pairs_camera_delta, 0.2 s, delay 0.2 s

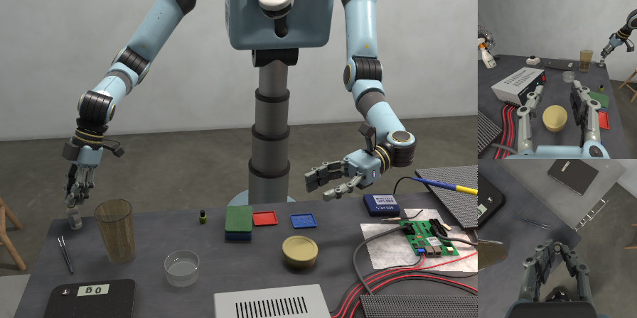R -399 97 993, -31 94 16, -77 -35 53, 12. L 168 64 879, -87 38 -31, -46 -40 79, 50. Camera 696, 0 -84 -54

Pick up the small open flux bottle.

R: position x=+0 y=-7 z=-4 rotation rx=-0.2 ry=+0.0 rz=+0.0 grip=-11 | L: position x=+0 y=+0 z=+0
